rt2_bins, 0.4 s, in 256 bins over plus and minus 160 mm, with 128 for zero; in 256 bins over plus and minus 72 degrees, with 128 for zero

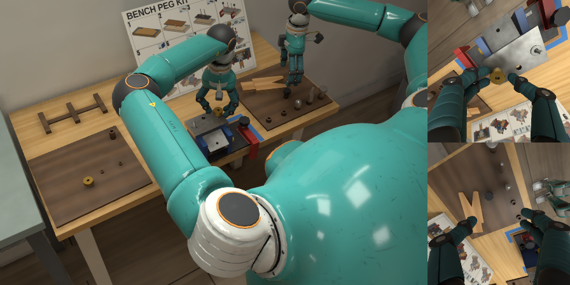R 515 -307 142, 0 0 -100, -93 38 0, 76, tips 0 -47 146, 12 46 147, -12 46 147. L 496 -42 130, 0 0 -100, 58 81 0, 31, tips 0 25 146, 12 -23 147, -12 -23 147. Base. Camera -182 425 934, 54 -37 -75, -53 -85 3

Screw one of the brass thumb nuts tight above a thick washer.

0 128 128 128 128 128 128 100 128 128 128 128 128 128 128 128 128 127 128 128 128 128 191 222 128 121 128 128 135 128 128 134 128 128 128 128
